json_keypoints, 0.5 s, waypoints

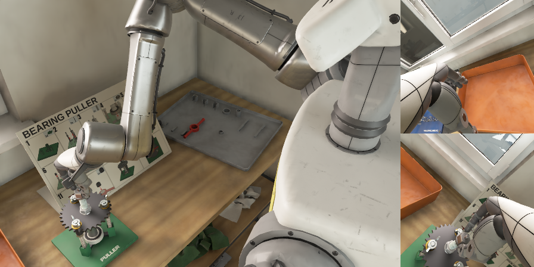R 594 14 213, 3 -3 -100, 98 -17 3, 16, tips 15 28 134, 16 73 135, 7 48 68, -11 46 60. L 595 375 342, 0 0 -100, -99 -11 0, 104, tips 9 10 133, 25 -112 135, 6 -113 135, -11 -113 131. Base. Camera 88 408 854, 33 -70 -63, -91 -42 0
{"right": {"points": [590.4, 17.7, 333.2, 575.9, 16.7, 212.7, 611.8, 10.4, 213.9], "thumb": [14.8, 27.9, 134.4], "index": [16.2, 72.7, 135.0], "middle": [7.3, 48.5, 67.6], "ring": [-10.7, 46.3, 60.1]}, "left": {"points": [595.7, 375.2, 461.9, 533.8, 368.6, 342.1, 656.7, 382.1, 341.7], "thumb": [8.8, 9.9, 133.1], "index": [24.9, -112.4, 134.8], "middle": [6.5, -112.6, 135.3], "ring": [-11.4, -113.3, 131.3]}, "base": [0.0, 0.0, 0.000]}

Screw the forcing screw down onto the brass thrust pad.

{"right": {"points": [589.3, 12.1, 331.6, 583.4, -0.4, 211.1, 602.8, 29.4, 212.3], "thumb": [14.2, 27.5, 134.3], "index": [16.1, 73.1, 136.1], "middle": [7.3, 45.1, 76.9], "ring": [-10.6, 43.7, 70.4]}, "left": {"points": [596.2, 375.3, 461.4, 534.2, 369.0, 341.6, 657.2, 382.5, 341.1]}, "base": [0.1, -0.2, 0.000]}
